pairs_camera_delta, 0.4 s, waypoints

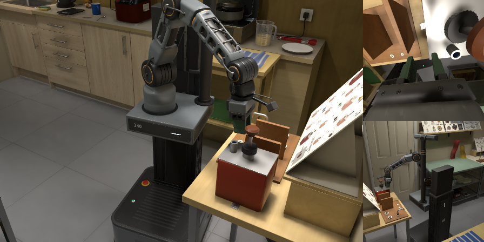R 197 18 1034, 9 88 46, -49 44 -75, 37. Base. Camera 748, 1 -86 -51

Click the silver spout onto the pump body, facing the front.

position x=+76 y=-50 z=+128 rotation rx=+1.2 ry=-0.9 rz=+1.7
